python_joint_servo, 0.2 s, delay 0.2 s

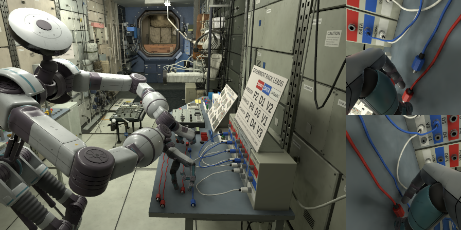R joints 97 32 -89 104 22 -106 56, 742 -161 26, -4 -65 -76, 100 -4 -1, 19, tips 21 30 153, 23 85 155, 9 55 93. L joints 106 46 -101 107 25 -88 54, 765 292 26, 4 65 -76, -100 7 1, 19, tips 21 -31 153, 23 -85 155, 9 -55 93. Torso joints 424. Base. Camera 746 -1047 653, -5 95 -32, 100 5 -1
right.servo_j([1.690, 0.562, -1.556, 1.810, 0.384, -1.853, 0.981])
right.gripper.move(0.019)
right.move_thumb(0.021, 0.030, 0.153)
right.move_index(0.023, 0.085, 0.155)
right.move_middle(0.009, 0.055, 0.093)
left.servo_j([1.856, 0.808, -1.767, 1.863, 0.432, -1.534, 0.947])
left.gripper.move(0.019)
left.move_thumb(0.021, -0.031, 0.153)
left.move_index(0.023, -0.085, 0.155)
left.move_middle(0.009, -0.055, 0.093)
torso.move(0.424)
base.move(0.000, 0.000, 0.000)

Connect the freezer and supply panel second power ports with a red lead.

right.servo_j([1.678, 0.560, -1.560, 1.803, 0.374, -1.842, 0.986])
right.move_index(0.022, 0.085, 0.155)
left.servo_j([1.853, 0.803, -1.781, 1.853, 0.424, -1.522, 0.959])
left.move_index(0.022, -0.085, 0.154)
left.move_middle(0.009, -0.055, 0.092)
